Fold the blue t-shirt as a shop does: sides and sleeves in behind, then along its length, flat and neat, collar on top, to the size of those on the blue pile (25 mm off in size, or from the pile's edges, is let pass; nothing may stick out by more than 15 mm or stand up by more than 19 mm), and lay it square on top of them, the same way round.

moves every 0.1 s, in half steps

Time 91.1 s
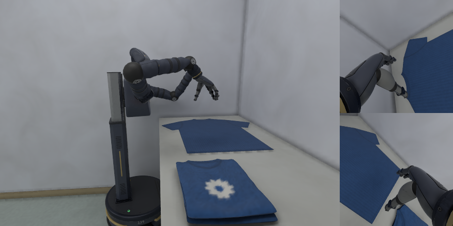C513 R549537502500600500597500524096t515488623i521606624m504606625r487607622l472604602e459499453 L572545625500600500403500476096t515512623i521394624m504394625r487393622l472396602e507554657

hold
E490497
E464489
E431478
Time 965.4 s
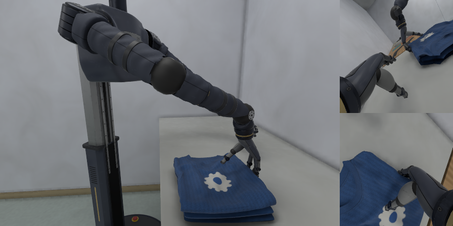C513 R562589405455589504589545505096t515488623i521605625m504606625r487607622l472604602e498501367 L593583465501584446498554584096t515512623i521394624m504394625r488393621l472395602e533514527

R518506502
R522506502
R525506503
R526504505
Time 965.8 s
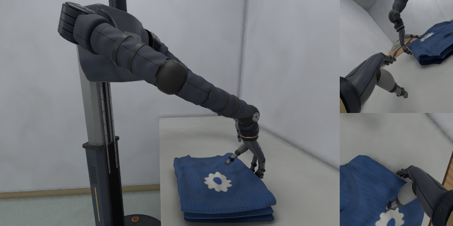C513 R567591405454589504589546505096t515488623i521605625m504606625r487607622l472604602e500502374 L593583465501584446498554584096t515512623i521394624m504394625r488393621l472395602e533514527

R520504507
R511504506
R506502510
R502502512
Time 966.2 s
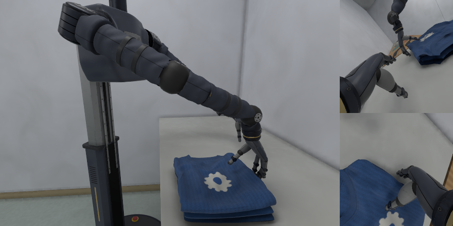C513 R570592407454589504589545505096t515488623i521605625m504606625r487607622l472604602e502503381 L593583465501584446498554584096t515512623i521394624m504394625r488393621l472395602e533514527

R500502517
R502502521
R500500523
R499500526
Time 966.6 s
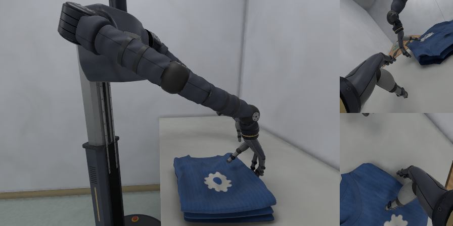C513 R570592412454589504589545505096t515488623i521605625m504606625r487607622l472604602e502503384 L593583465501584446498554584096t515512623i521394624m504394625r488393621l472395602e533514527

R499500526
R499500526
R499500526
R499500524
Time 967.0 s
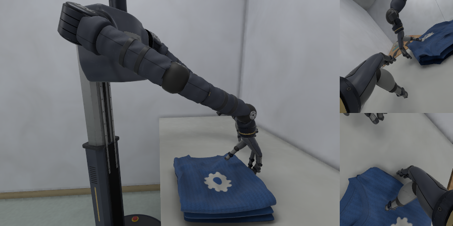C513 R570592417455589504589545505096t515488623i521605625m504606625r487607622l472604602e503503388 L593583465501584446498554584096t515512623i521394624m504394625r488393621l472395602e533514527

R498500522
R498500518
R499500509
hold
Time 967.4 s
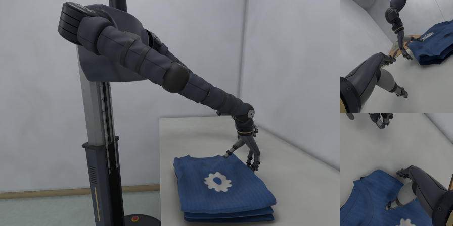C513 R570592420455589504589545505096t515488623i521605625m504606625r487607622l472604602e503503390 L593583465501584446498554584096t515512623i521394624m504394625r488393621l472395602e533514527

hold
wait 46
R500500504
R499500509
R499500513
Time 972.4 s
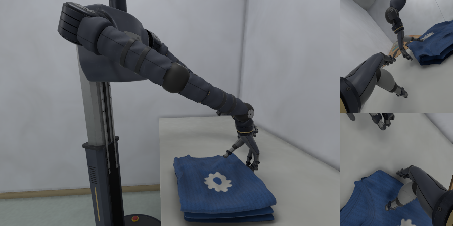C513 R570592422455589504589545505096t515488623i521605625m504606625r487607622l472604602e503503391 L593583465501584446498554584096t515512623i521394624m504394625r488393621l472395602e533514527

R497500514
R496500512
R498500511
R498500511
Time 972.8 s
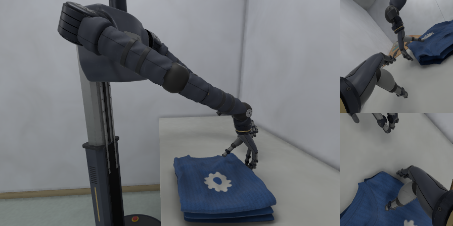C513 R569592425455589504589545505096t515488623i521605625m504606625r487607622l472604602e503503393 L593583465501584446498554584096t515512623i521394624m504394625r488393621l472395602e533514527

R495500510
R490500508
R487500505
R486500503
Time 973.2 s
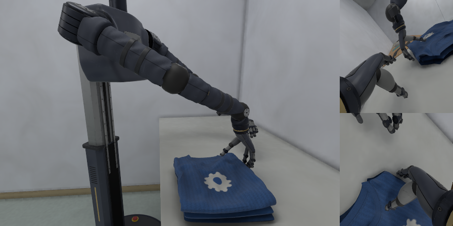C513 R567592426455589504589545505096t515488623i521605625m504606625r487607622l472604602e503504391 L593583465501584446498554584096t515512623i521394624m504394625r488393621l472395602e533514527

R485498501
R485494499
R487488499
R489488500
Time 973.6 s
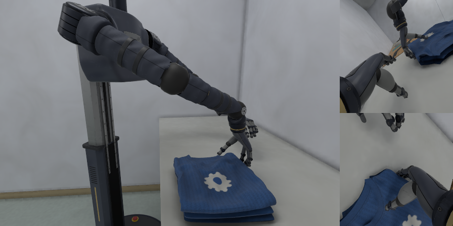C513 R564591426455589504589545505096t515488623i521605625m504606625r487607622l472604602e502504385 L593583465501584446498554584096t515512623i521394624m504394625r488393621l472395602e533514527

R489490500
R489492498e495504482
R489494498e492508484
R487496499e492512486
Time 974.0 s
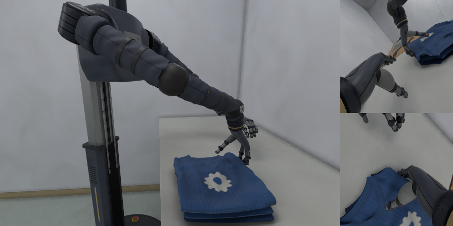C513 R562589426455589504589545505096t515488623i521605625m504606625r487607622l472604602e501504381 L593583465501584446498554584096t515512623i521394624m504394625r488393621l472395602e533514527

R487496499e493512488
R489498500
R493498498
R496498500
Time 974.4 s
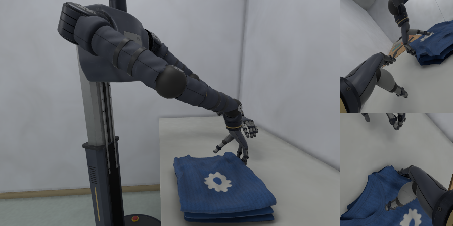C513 R560589426455589504589545505096t515488623i521605625m504606625r487607622l472604602e499506378 L593583465501584446498554584096t515512623i521394624m504394625r488393621l472395602e533514527

hold
hold
hold
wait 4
R504502500
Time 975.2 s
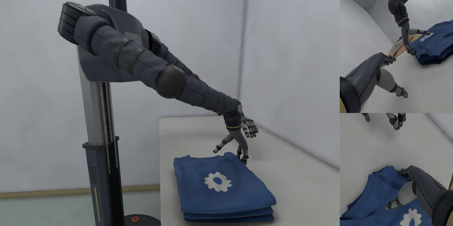C513 R560589426455589504589545505096t515488623i521605625m504606625r487607622l472604602e499506378 L593583465501584446498554584096t515512623i521394624m504394625r488393621l472395602e533514527

R507504502
R509506501
R513506499
R517506500
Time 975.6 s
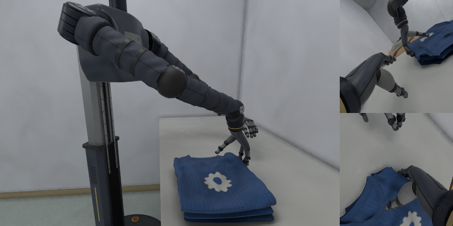C513 R562590426454589504589545505096t515488623i521605625m504606625r487607622l472604602e500506381 L593583465501584446498554584096t515512623i521394624m504394625r488393621l472395602e533514527

R520504503
R522504502
R522504502
R520502501
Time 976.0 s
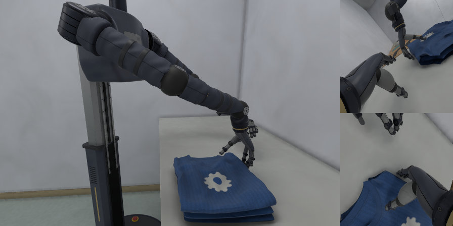C513 R568591426454589504589546505096t515488623i521605625m504606625r487607622l472604602e502505389 L593583465501584446498554584096t515512623i521394624m504394625r488393621l472395602e533514527

R513500501
R508496499
R504494499
R503488497
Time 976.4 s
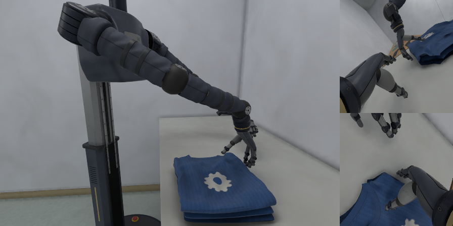C513 R569590427454589504589545505096t515488623i521605625m504606625r487607622l472604602e502504392 L593583465501584446498554584096t515512623i521394624m504394625r488393621l472395602e533514527

R500484496
R500480496
R500478496
R500478496
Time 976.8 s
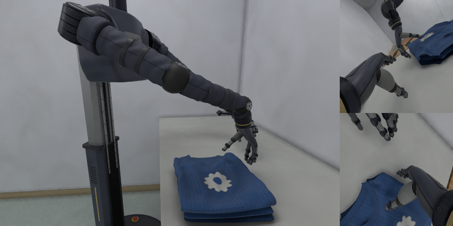C513 R569586426455589504589545505096t515488623i521605625m504606625r487607622l472604602e503503388 L593583465501584446498554584096t515512623i521394624m504394625r488393621l472395602e533514527

R499478498
R499478498
R500482496
R499490498
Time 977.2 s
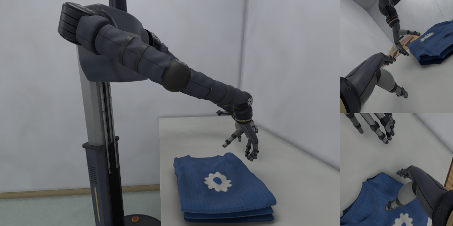C513 R570581425455589504589545505096t515488623i521605625m504606625r487607622l472604602e503502385 L593583465501584446498554584096t515512623i521394624m504394625r488393621l472395602e533514527

hold
hold
hold
R500500500
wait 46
R500502494
R502504489
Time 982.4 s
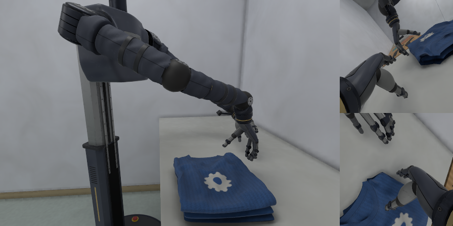C513 R569581425455589504589545505096t515488623i521605625m504606625r487607622l472604602e503502384 L593583465501584446498554584096t515512623i521394624m504394625r488393621l472395602e533514527

R501504487
R501504487
R502506482
R502508482
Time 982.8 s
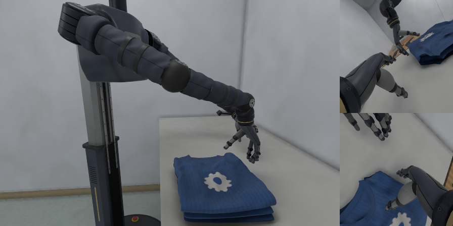C513 R570583421454589504589545505096t515488623i521605625m504606625r487607622l472604602e503502383 L593583465501584446498554584096t515512623i521394624m504394625r488393621l472395602e533514527

R502508482
R501508480
R502508478
R502508478
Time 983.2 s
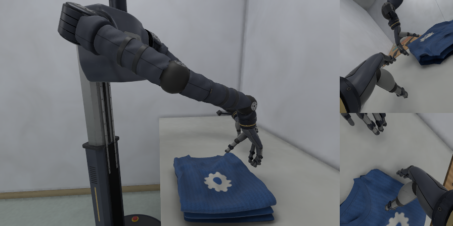C513 R570585417454589504589545505096t515488623i521605625m504606625r487607622l472604602e502503382 L593583465501584446498554584096t515512623i521394624m504394625r488393621l472395602e533514527

R501508476
R501510474
R503510473
R503510475
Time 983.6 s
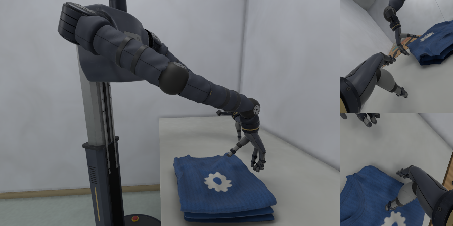C513 R571587412454589504589545505096t515488623i521605625m504606625r487607622l472604602e501503381 L593583465501584446498554584096t515512623i521394624m504394625r488393621l472395602e533514527

R501512476
R501512474
R500514472
R499516470
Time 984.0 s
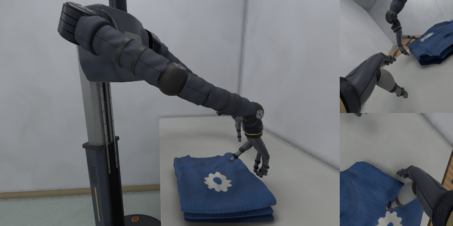C513 R571589406454589504589545505096t515488623i521605625m504606625r487607622l472604602e501504381 L593583465501584446498554584096t515512623i521394624m504394625r488393621l472395602e533514527

R499516470
R498512473
R495508481
R491504487
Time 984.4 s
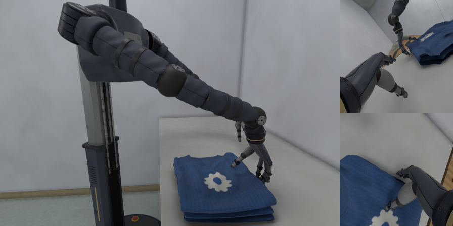C513 R570592401454589504589545505096t515488623i521605625m504606625r487607622l472604602e500505380 L593583465501584446498554584096t515512623i521394624m504394625r488393621l472395602e533514527

R484502491e494498468
R478498493
R479492495
R480488499
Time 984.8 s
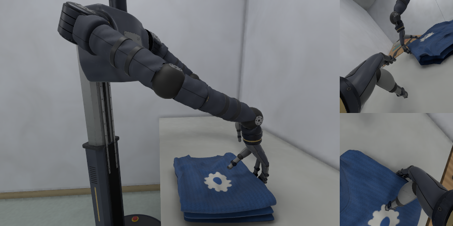C513 R567592399455589504589545505096t515488623i521605625m504606625r487607622l472604602e498505372 L593583465501584446498554584096t515512623i521394624m504394625r488393621l472395602e533514527

R483486500
R483488500
R482492498
R484494498
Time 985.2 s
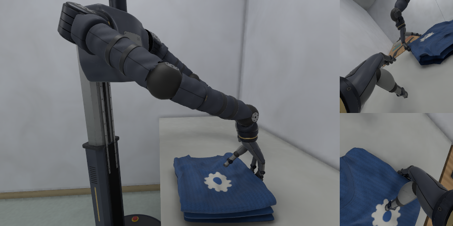C513 R563589399455589504589545505096t515488623i521605625m504606625r487607622l472604602e495504366 L593583465501584446498554584096t515512623i521394624m504394625r488393621l472395602e533514527

R485496499
R487498499
R491498499
hold
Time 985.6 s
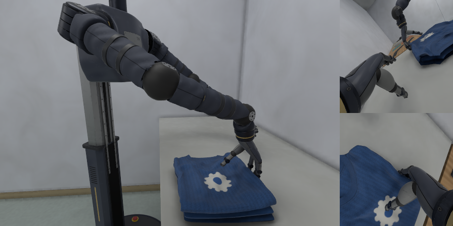C513 R560589399455589504589545505096t515488623i521605625m504606625r487607622l472604602e494504363 L593583465501584446498554584096t515512623i521394624m504394625r488393621l472395602e533514527

hold
R500500500
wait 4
R504502500
R509504501
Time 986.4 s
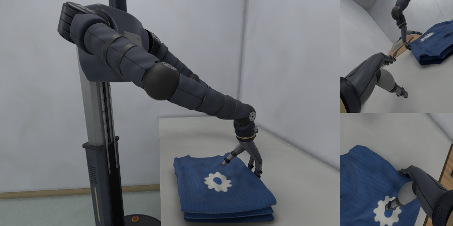C513 R561589399455589504589545505096t515488623i521605625m504606625r487607622l472604602e494504363 L593583465501584446498554584096t515512623i521394624m504394625r488393621l472395602e533514527

R511506502
R513506501
R518504502
R522504502
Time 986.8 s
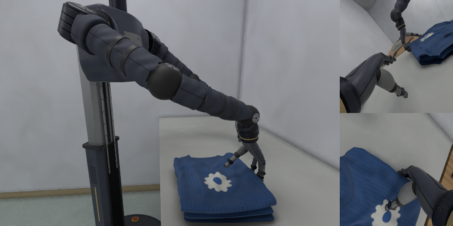C513 R564590399454589504589545505096t515488623i521605625m504606625r487607622l472604602e496505367 L593583465501584446498554584096t515512623i521394624m504394625r488393621l472395602e533514527

R524504501
R524504501
R522504502
R518502502
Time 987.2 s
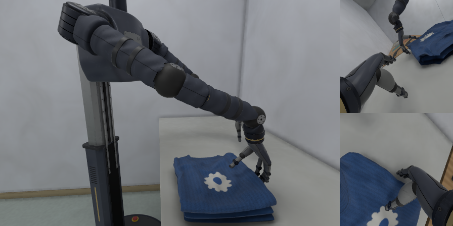C513 R569591400454589504589545505096t515488623i521605625m504606625r487607622l472604602e499505375 L593583465501584446498554584096t515512623i521394624m504394625r488393621l472395602e533514527

R512498498
R507494497
R504492494
R503488492
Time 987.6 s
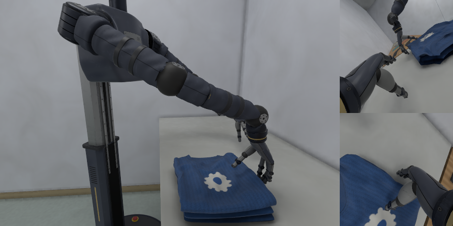C513 R571590399454589504589545505096t515488623i521605625m504606625r487607622l472604602e500504378 L593583465501584446498554584096t515512623i521394624m504394625r488393621l472395602e533514527

R504482488
R504478488
R503478486
R502478489
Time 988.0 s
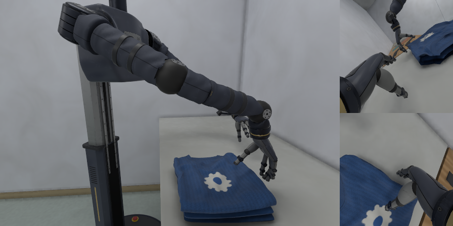C513 R572585396455589504589545505096t515488623i521605625m504606625r487607622l472604602e500502374 L593583465501584446498554584096t515512623i521394624m504394625r488393621l472395602e533514527

R501478487
R499478487
R500480489
R501482491
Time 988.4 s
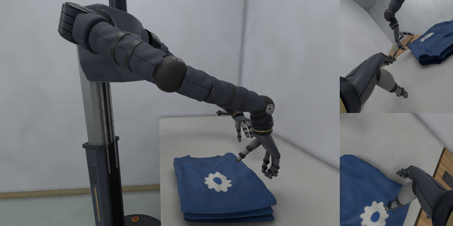C513 R572581393455589504589545505096t515488623i521605625m504606625r487607622l472604602e500500370 L593583465501584446498554584096t515512623i521394624m504394625r488393621l472395602e533514527

R500490496
hold
hold
hold
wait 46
